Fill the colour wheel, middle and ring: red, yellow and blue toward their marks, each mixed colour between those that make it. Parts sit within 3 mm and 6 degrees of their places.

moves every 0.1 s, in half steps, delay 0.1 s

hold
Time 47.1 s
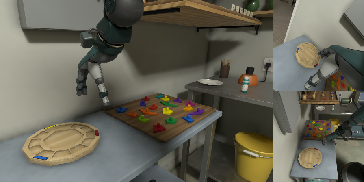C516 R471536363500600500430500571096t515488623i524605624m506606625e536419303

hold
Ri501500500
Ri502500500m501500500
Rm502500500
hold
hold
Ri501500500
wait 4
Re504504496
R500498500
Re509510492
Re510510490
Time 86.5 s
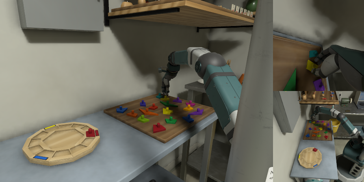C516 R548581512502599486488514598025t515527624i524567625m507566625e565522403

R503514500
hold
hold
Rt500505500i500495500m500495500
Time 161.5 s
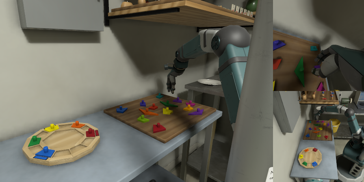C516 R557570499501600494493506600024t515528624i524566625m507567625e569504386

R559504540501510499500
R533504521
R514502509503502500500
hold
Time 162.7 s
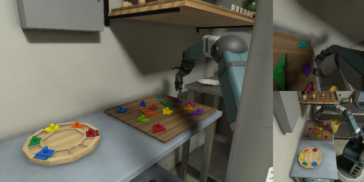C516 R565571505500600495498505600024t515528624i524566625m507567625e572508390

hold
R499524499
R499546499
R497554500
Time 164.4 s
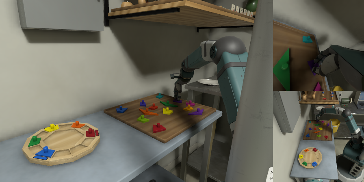C516 R565584504500600495497505600012t515534624i524560625m506560625e572509392

Rt500504500i500496500m500496500
Rt500499500i500495500m500501500
Rt500503499i499499499m500499499
Rt500504498
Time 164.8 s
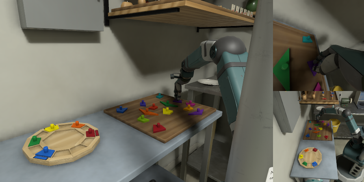C516 R565583504500600495497505600007t515535625i524555626m506558625e572509392

Rt500506498i499500499m500497499
R501498499i500498500
R500492500
R500482500t500504499
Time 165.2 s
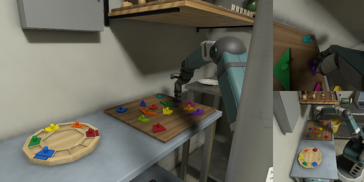C516 R565583504500600495497505600006t515536624i524557625m506558625e572509392

R500470500
R499460499
R499460499
R500464500
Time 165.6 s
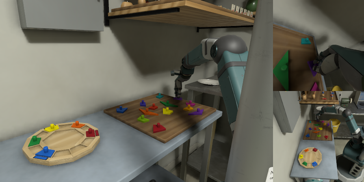C516 R565578504500600495497505600006t515536624i524556626m506558625e572508391

R500478500
hold
hold
hold
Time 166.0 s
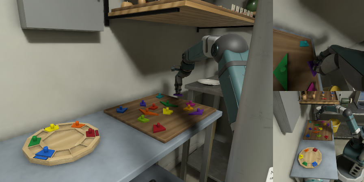C516 R565573504500600495497505600006t515536624i524556626m506558625e572507390

R495498494500498500500
R485494484
R466492463500494500500
R445492441500488500500
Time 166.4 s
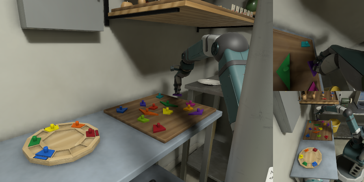C516 R563573502500600495496505600006t515536624i524556626m506558625e571506389

R425492417501484499500
R409492399501480499500
R401496388499476499500
R397502383499474499500
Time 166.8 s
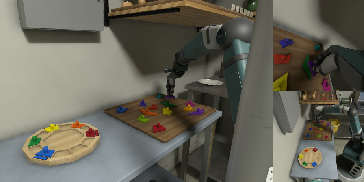C516 R547571484502600497484504599006t515536624i524556626m506558625e568498375

R397504380500472500500
R398502382500472500500
R398502382500470500500
R394502380500468500500
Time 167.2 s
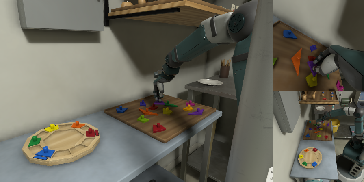C516 R528572461503600498465503594006t515536624i524556626m506558625e566491358

R391500383500466500500
R391500386499466499500
R392500384500464500500
R394500377500462500500
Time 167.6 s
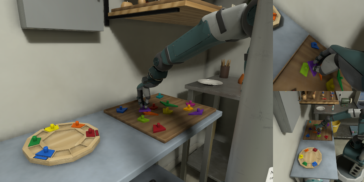C516 R506572435505600500442502581006t515536624i524556626m506558625e568488344

R393500376500462500500
R390500379499462501500
R390500382500462500500
R391500380501460501500
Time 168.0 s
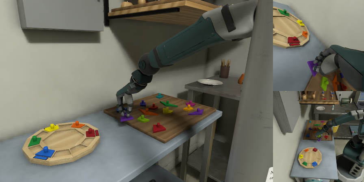C516 R485572412505600503422502563006t515536624i524556626m506558625e568488339

R392500382501460501500
R394502383501462501500
R398506385500464500500
R406508391499468501500
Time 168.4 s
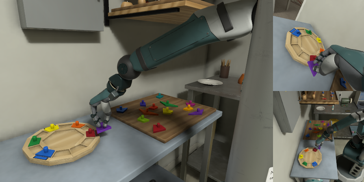C516 R465573390504600505408502540006t515536624i524556626m506558625e564488340

R427514413499476501500
R447520437500484503500
R470522465
R486518483499496501500
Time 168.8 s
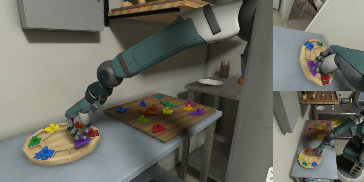C516 R455576378503600506404501528006t515536624i524556626m506558625e559489341

R496512493
hold
hold
hold
hold
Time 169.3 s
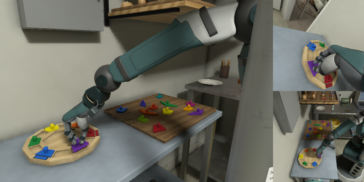C516 R454578377503600506404501527006t515536624i524556626m506558625e557489341

hold
R499498501
hold
R499500501500500500500
R500500500
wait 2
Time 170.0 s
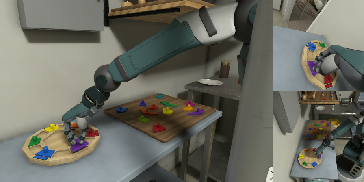C516 R454578377503600506404501527006t515536624i524556626m506558625e557489341

R503506500501498499500
R503512500503496500500
R503516500
R501514499
R499510501
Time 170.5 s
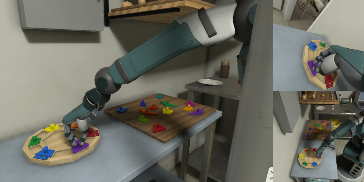C516 R454580377502600507403501526006t515536624i524556626m506558625e556489342

R494508503t501503500i499497499
R490506507
R488504508
R488504511499502499500
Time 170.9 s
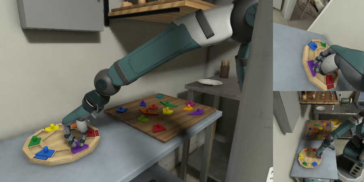C516 R453581378502600507403501526006t515536624i524555625m506558625e555489342

R493504510
R497506506
R501508501
R501508501
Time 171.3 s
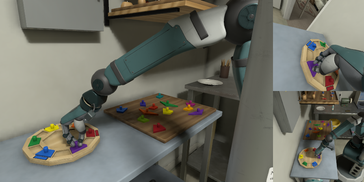C516 R452581379503600507404501527006t516535625i524555625m506557625e553490343

R501506501
Ri500499499m500500501
hold
Rt500504499
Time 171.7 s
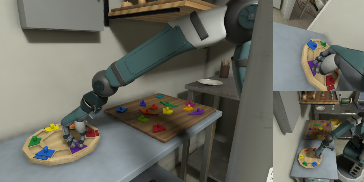C516 R452582379503600507404501527007t516534625i524555625m506556625e553490343

Rt500501499i500499500m500500499
R499500501t500499500i500501500m500501499
Rt500497500i500503500m500503499
Rt500495500i500505500m500506500
Rt500492499i500510500m500508500
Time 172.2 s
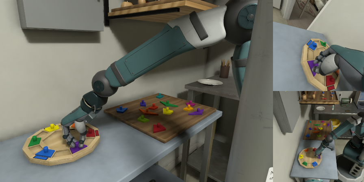C516 R452582379503600507404501527010t516533625i524557625m506557624e553490343

Rt499495500m500507501
Rt499498500
R500498500
R500496500
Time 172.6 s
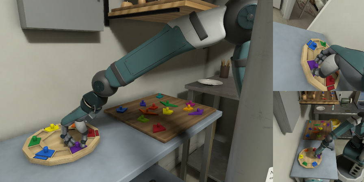C516 R452582379503600507404501527025t515526625i524566625m506565625e553490343

R500490500
R500476500
R501458499
R506446503
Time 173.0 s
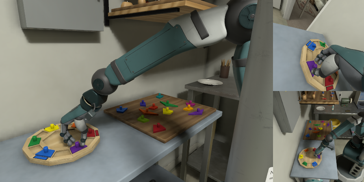C516 R452579379503600507404501527025t515527625i524567625m506566625e555490342

R508446506500502500500
R507466507
hold
hold
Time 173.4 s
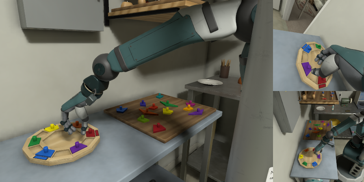C516 R453570380503600507404501528025t515527625i524567625m506566625e558489341

hold
R510500510500504500500
R522498526500508500500
R542498554499516499500
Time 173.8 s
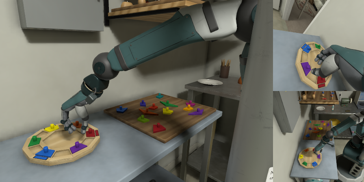C516 R454570381503600506404501529025t515527625i524567625m506566625e559489341

R561498577497524497500
R579498602496532498500
R586498619496538498500
R590498629494540497500
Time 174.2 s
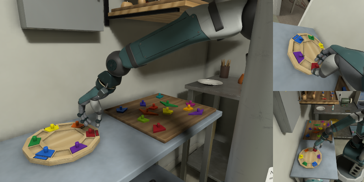C516 R467570397505600503411503546025t515527625i524567625m506566625e563488342

R592498633496540496500
R596498635496540496500
R600498639497540497500
R603498639497538497500
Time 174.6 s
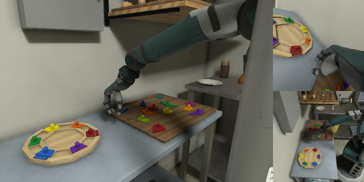C516 R482570419507600498425507566025t515527625i524567625m506566625e563488345

R604502635496538498500
R607502635496538498500
R610502635496536498500
R609500634496534498500
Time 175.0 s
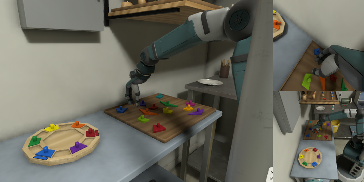C516 R501570445507599492446510583025t515527625i524567625m506566625e561490355

R602502624497530500500
R585504606497526500500
R569504586499520501500
R546506558500512500500
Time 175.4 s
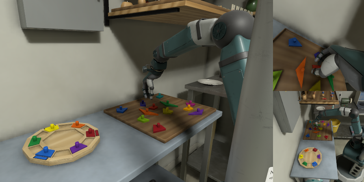C516 R521570471505599487467514593025t515527625i524567625m506566625e561497372

R526506531500506500500
R511504512
hold
hold
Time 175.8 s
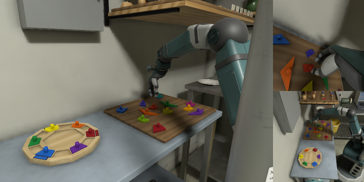C516 R525571477504599486471514595025t515527625i524567625m506566625e561498375

hold
R500522500
R499546499
R497554497
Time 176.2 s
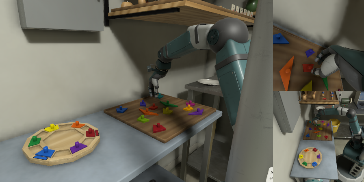C516 R526574477504599486471514595025t515527625i524567625m506566625e561498375

R497546497
R499536499
R500528500
R501514499
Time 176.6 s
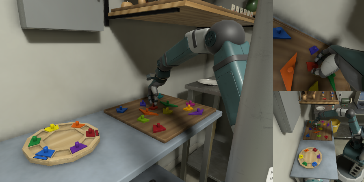C516 R525583476504599486471514594025t515527625i524567625m506566625e560499377

R501504499
hold
Rt500508499i500496500m500495500
R500502500
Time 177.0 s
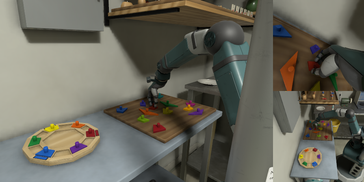C516 R525584476504599487471514595022t515528625i524566625m506565625e560499377

Rm500495500
Rt500504500i500496500m500495500
Rt500501500m500496500
Rt500498500i499501500m500495500
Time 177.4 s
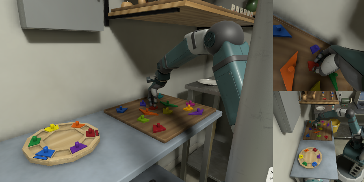C516 R525584476504599487471514595012t515534624i525563625m506559625e560500377

Rm500495500
R501500501t500502500i499499500m500500499
Rt501506499i500497500
hold
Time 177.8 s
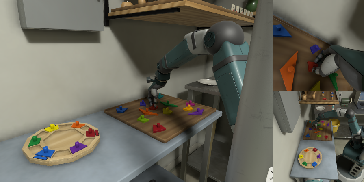C516 R525584477504599487471514595011t515534624i524563626m506556624e560500377

R500498500t500504499i500497499m500499500
R500492500m500499500
R500484500t500502499i499496499
R500470500t500502500i500498500
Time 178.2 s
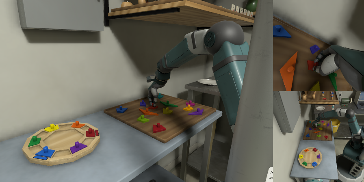C516 R525583476504599487471514595007t515536624i524561625m506556624e560499377

R500458500i500499500
R499456501
R499464501t501503499i500498499m500499500
R499480501
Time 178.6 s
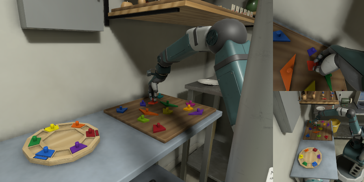C516 R525575477504599487471514595007t515537624i524560625m506556624e561498375

hold
Ri499498500m500499500
R500500500
R500498500
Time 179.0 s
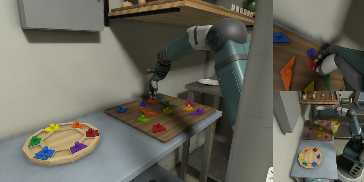C516 R525574477504599487471514595006t515537624i524561625m506555625e561498375

R501490499
R497482494499502501500
R485480481494510505500
R467484468487518509500
